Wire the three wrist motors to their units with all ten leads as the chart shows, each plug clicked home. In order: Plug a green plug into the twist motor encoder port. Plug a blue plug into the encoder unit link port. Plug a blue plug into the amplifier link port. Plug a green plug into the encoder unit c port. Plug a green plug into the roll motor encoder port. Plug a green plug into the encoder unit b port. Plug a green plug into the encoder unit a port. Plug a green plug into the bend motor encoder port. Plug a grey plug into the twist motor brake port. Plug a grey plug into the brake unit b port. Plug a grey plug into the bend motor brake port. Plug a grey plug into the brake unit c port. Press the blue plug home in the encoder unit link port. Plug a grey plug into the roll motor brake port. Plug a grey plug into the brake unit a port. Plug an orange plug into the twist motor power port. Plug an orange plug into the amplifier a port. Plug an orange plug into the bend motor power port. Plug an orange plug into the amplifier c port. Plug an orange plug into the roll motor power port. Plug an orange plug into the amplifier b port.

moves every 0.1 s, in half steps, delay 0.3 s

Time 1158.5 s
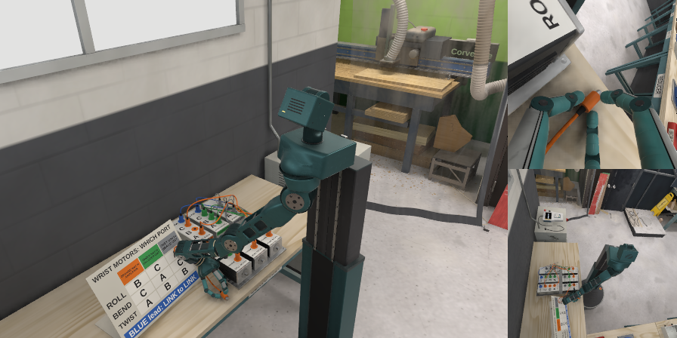C529 R458808546554567448459467415029t500477652i520511652m480511652e475734541

hold
hold
R501500497500502500500
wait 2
R499500498498500501500
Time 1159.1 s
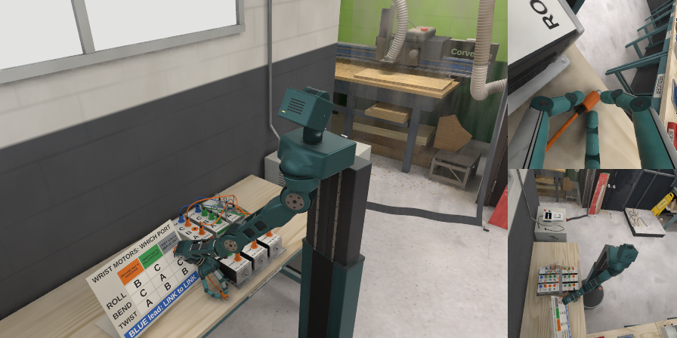C529 R458808546554567448459467415029t500477652i520511652m480511652e475734541

hold
hold
hold
hold
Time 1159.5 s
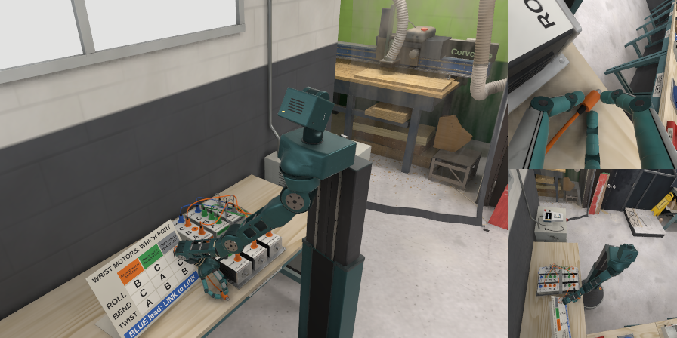C529 R458808545553567447458466415029t500477652i520511652m480511652e476734540

R500502500
hold
R500502500
R500504500
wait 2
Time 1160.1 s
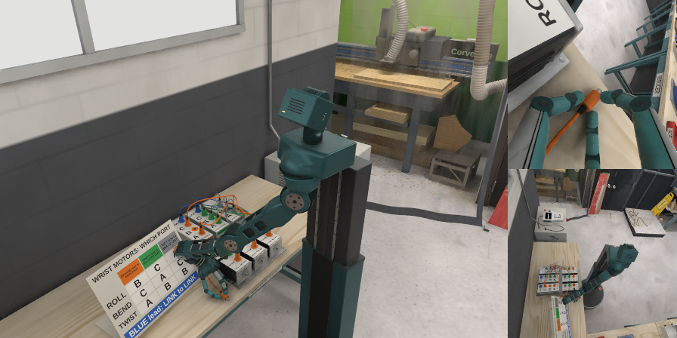C529 R458809545553567447459466416029t500477652i520511652m480511652e475733541

R500502500
R500504500
R500500500m499500501
hold
hold
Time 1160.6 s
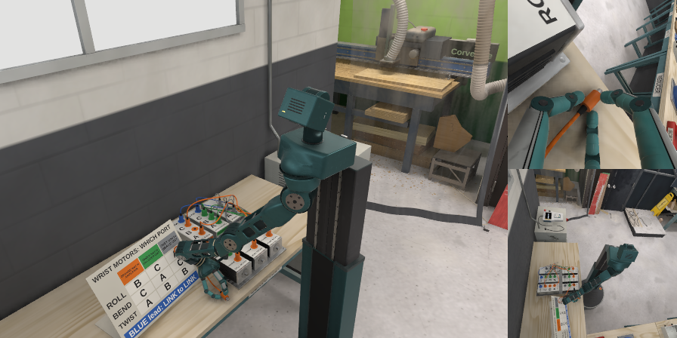C529 R458809545553566447459466416029t500477652i520511652m481511652e475733541

hold
hold
Rm498501501
hold
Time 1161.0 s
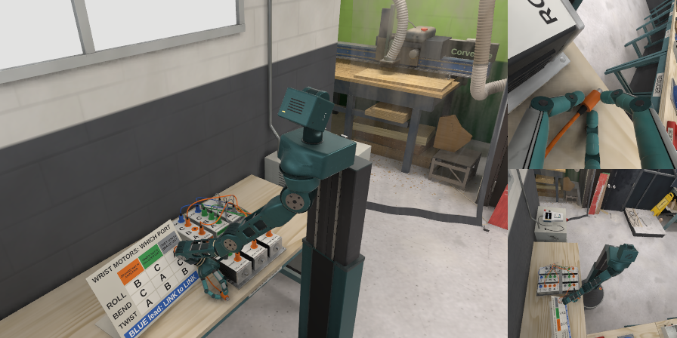C529 R458809545553567447459466416028t500477652i520511652m481511652e475733541

R500502500
hold
R500504500
hold
Rt500505500i497498500m504498500
hold
R502504499t500505500i497498500m504498500
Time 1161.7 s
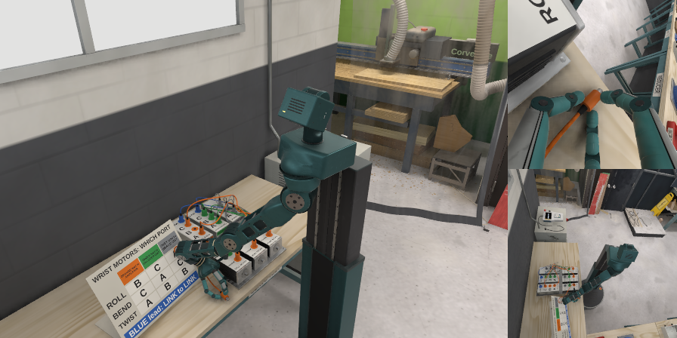C529 R458809546553566447459466416028t500477652i520511652m481511652e474732541

Rt500499500i496498500m499500500
Rt500502499i498499500m503498499
Rt500507497i493496497m509495496
Rt500512495i488493493m515491492
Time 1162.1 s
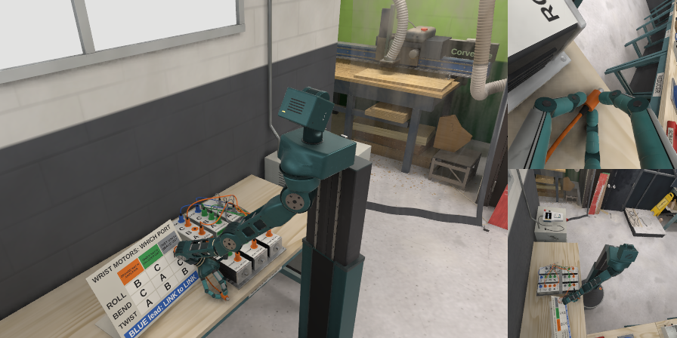C529 R458809546553567447459466416022t500481653i517510652m484509653e474732541

Rt500514494i487493492m516491491
Rm516491491
Ri491495495
hold
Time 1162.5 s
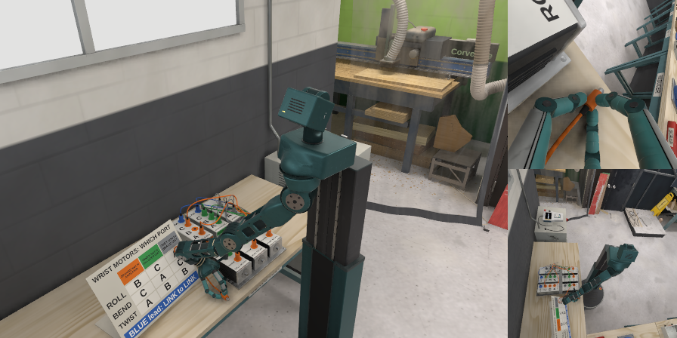C529 R458809546553567447459466416016t500482652i512507650m485509652e474732541

hold
R502496499
R502490499
R502486499502492499500i494497497m516490491
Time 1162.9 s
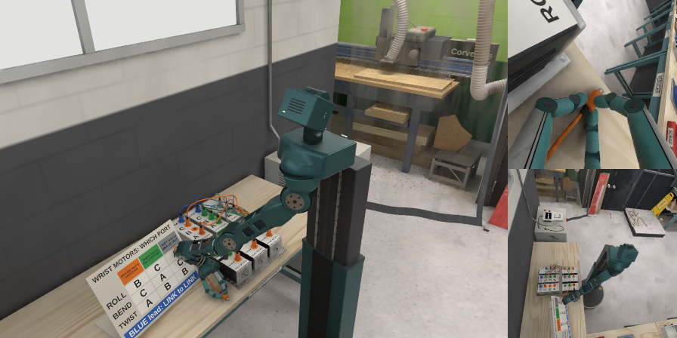C529 R458809546553566447458466416015t500482652i510506649m485509652e474732541

R499486498502484499500t500509496i501501501m512493494
R498486496500482500500m511493494
R498488496500482500500m511492494
R501492497m511492494
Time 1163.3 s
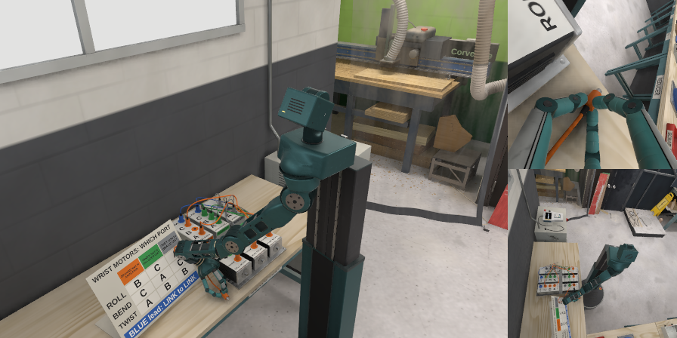C529 R459807546555567450462467414013t500482652i508505648m485509652e476735540

Rt500508496m511492494
Rm511492494
Rm511492494
R498500501500498500500t500510495i499500499m512491493
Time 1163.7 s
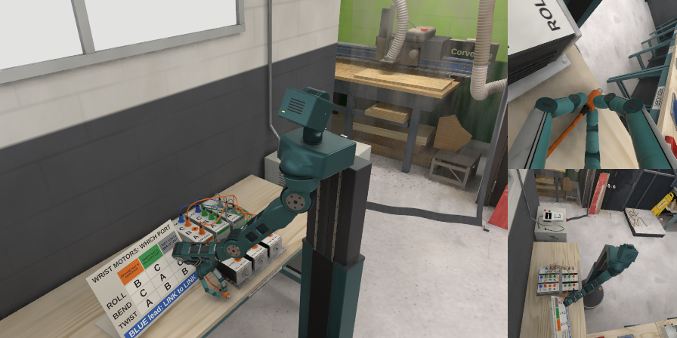C529 R458805545560567456470467410014t500482652i509505649m485509652e477737537

R497500499500494500500i498499499m513490492
R499500498499490503500t500511495m513490492
R498500496500482504500m513490492
R498500496500478506500m513490492
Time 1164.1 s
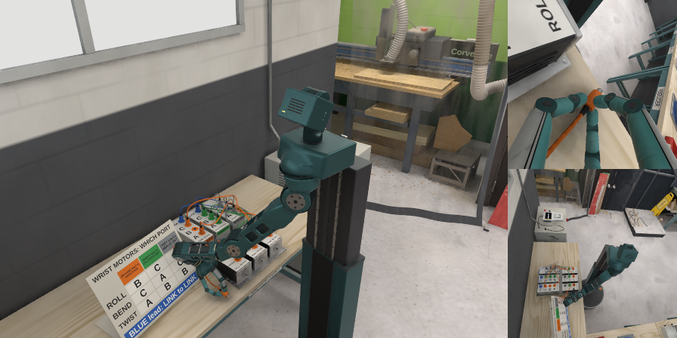C529 R458805545560567456471467410014t500482652i509505649m485509652e477737537

R498498494502476506500m513490492
R498496494502476506500m513489492
R497494497501474508500m513489492
R497492497501476508500t499511495m513489492
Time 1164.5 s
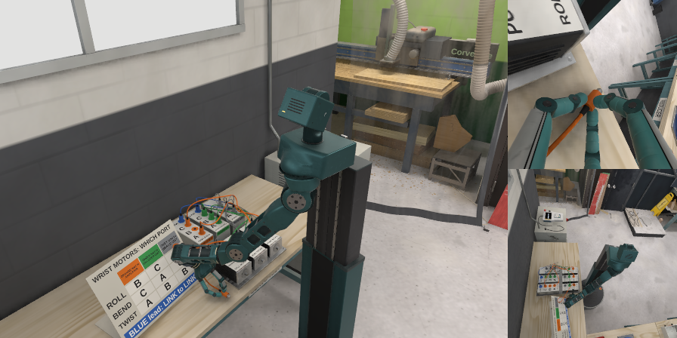C529 R458805545563569464484466407014t500482652i509505649m485509652e479739534

R495488498501476508500t499511495m513489492
R493484499500478511500t499511495i499500500m513489492
R492480501501478513500t499511495m513489492
R490478502502480514500t499511495m513489492
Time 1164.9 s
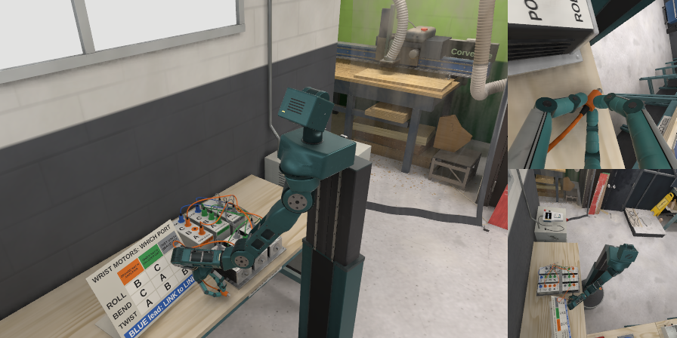C529 R457804544565573477503467406014t500482652i509505649m485509652e484743530

R490474502501482517500t499511495m513489492
R491470504501482519500t499511495i499500500m513488492
R493466505504484520500t499511495i499500500m513488492
R493464505504488520500t499511495m513488492
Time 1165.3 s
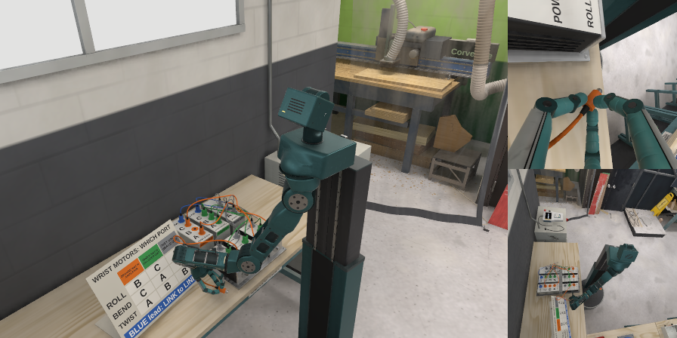C529 R455800545559579487521469407014t500482652i509505649m485509652e489746527

R495464504503490523500t499511495m513488492
R495462504503492523500t499511495m513488491
R496462506506496524500t499511495i500501500m513488491
R497460508506498524500t499511495m513488491
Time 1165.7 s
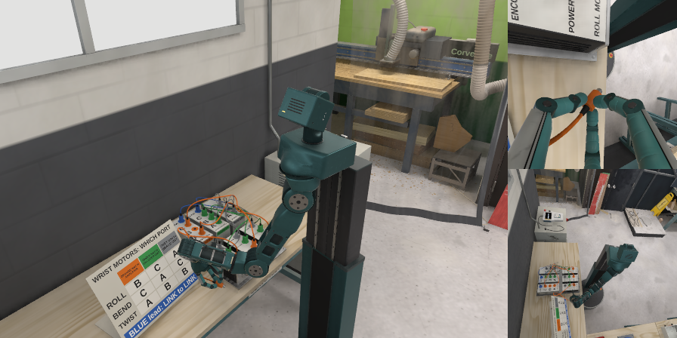C529 R453793546547588495535476410014t500482652i509505649m485509652e495749525

R499462507504500524500t499511495m513488491
R498462510504502524500m513488491
R498462512504502524500m513488491
R498462512501504523500t499512494m513488491
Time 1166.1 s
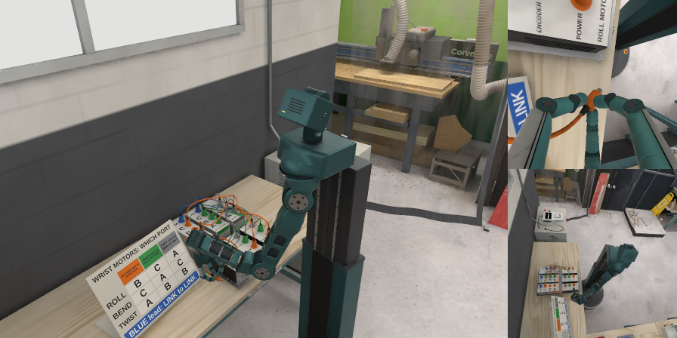C529 R452784548531595499542486410014t500482652i510506649m485509652e501752524

R499462513501506523500t499512494m513488491
R499462518501506523500t499512494m513488491
R500462520502506525500t499512494i500501500m513487491
R500462522502508525500t499512494m513487491
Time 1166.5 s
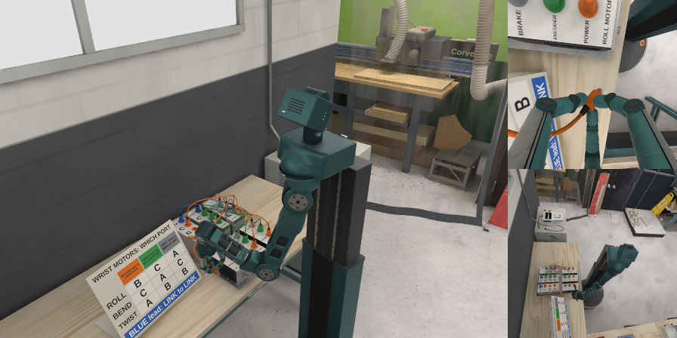C529 R451777550513599500541495409014t500482652i510506649m485509652e505753524

R501462523501508523500t499512494m513487491
R500462526501506523500t499512494m513487491
R497462529504506524500t499512494m513487491
R494460533504506524500t499508497i504503502m508491495
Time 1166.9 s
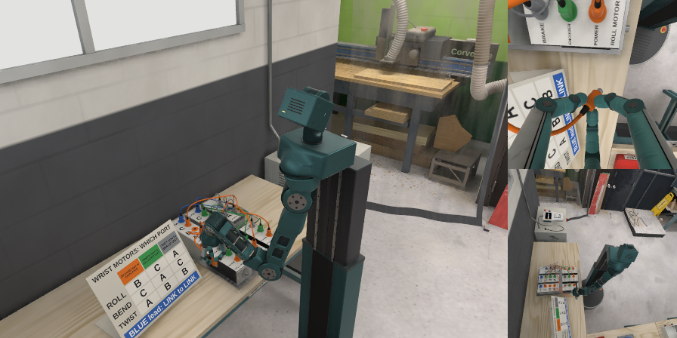C529 R450768554495600501536503407014t500482652i510506649m485509652e508754525

R493462535503504523500m508491495
R490462539503504523500i498499499m509492495
R490464543505502522500m509492495
R489466546506500519500m509492495
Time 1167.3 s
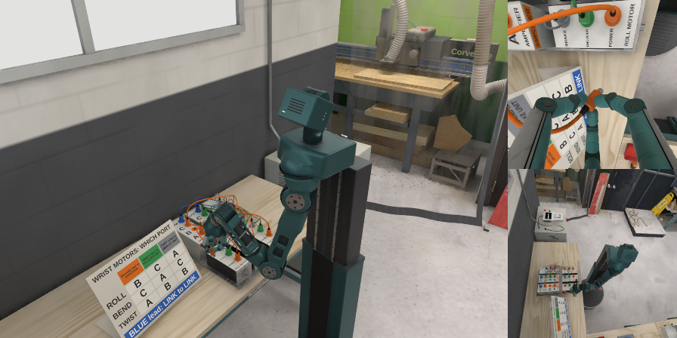C529 R449760561477597503531510406016t500482652i512507650m485509652e510754527

R487472547505500517500m509492495
R486476549505500517500i502501501m508492495
R487482551506498515500m508492495
R485486552506496515500i499500499m509492495
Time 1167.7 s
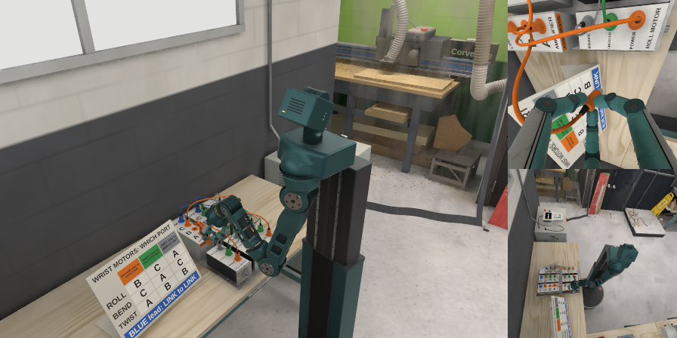C529 R446753570463593506528517406015t500482652i510506649m485509652e509754531

R482490551505496513500m509492495
R479494550505496511500m509492495
R476498551505494511500m509492495
R474502552504496509500m509492495
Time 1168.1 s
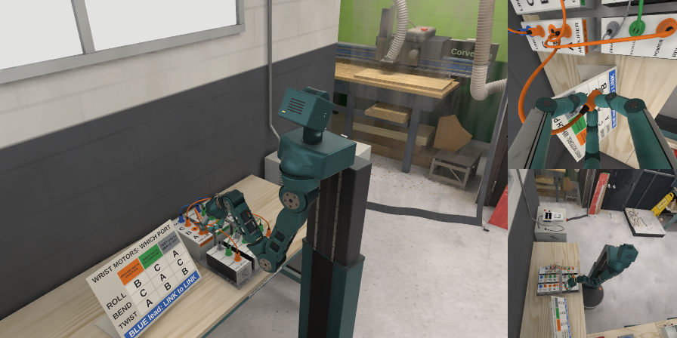C529 R442749581453588508528524407015t500482652i510506649m485509652e509753535

R474504552504496509500i499499500m510491495
R476504547503498507500m509492495
R484502530m510491494
Ri503501502m508491495
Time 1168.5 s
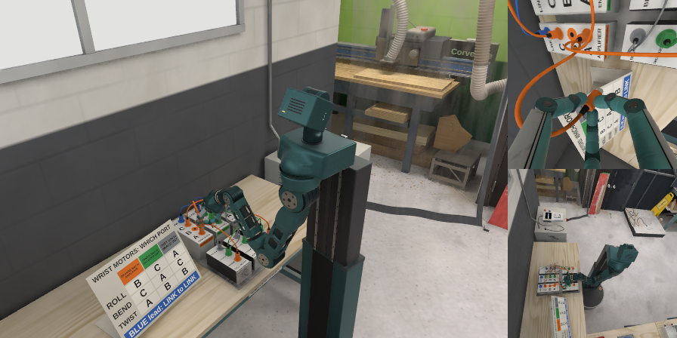C529 R437749592447584509529528409015t500482652i510506648m485509652e508752540

R500500500503500501500m508491495
Ri500500499m509492495
Ri498499499m509492495
R498500501m509492495
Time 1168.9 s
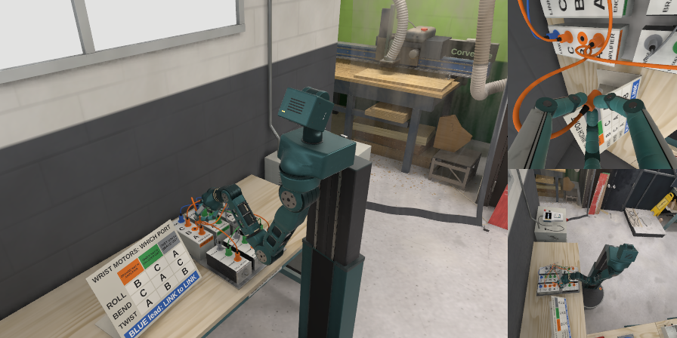C529 R434749597445583509529530409015t500482652i510506649m485509652e507751543

R489500509499500503500m509492495
R477500518500498506500m509492495
R472498520501498508500i502501501m508492495
R471498523501498508500t499508497m508492495
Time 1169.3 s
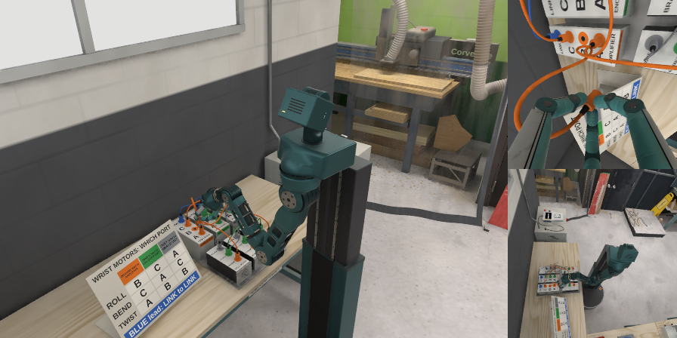C529 R434749598444582510529530409014t500482652i510506649m485509652e507751542

R471498523500498506500i500500499m509492495
R472500522500498506500m509492495
R477504523t500508496m509492495
R482508525m509492495
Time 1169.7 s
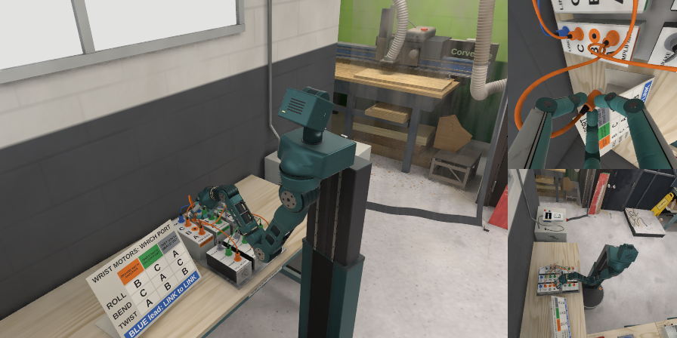C529 R427749602440579509529532410015t500482652i511506650m485509652e505750545

R482506525m509492495
R482506525501500502500m509492495
R484508524m509492495
R484506524m509492495
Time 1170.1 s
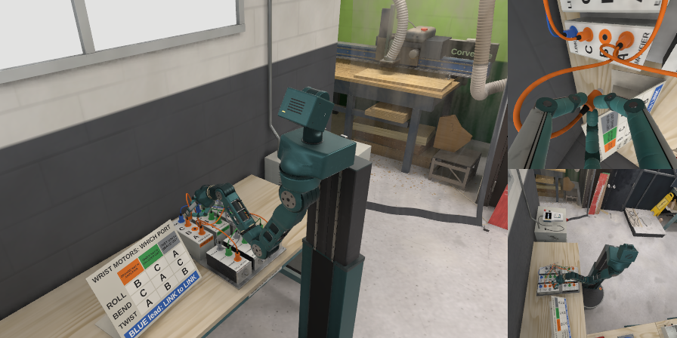C529 R423750607438578508529533410014t500482652i510506648m485509652e503748548

R485508521m509492495
R485508521m509492495
R491504515m509492495
Rm509492495
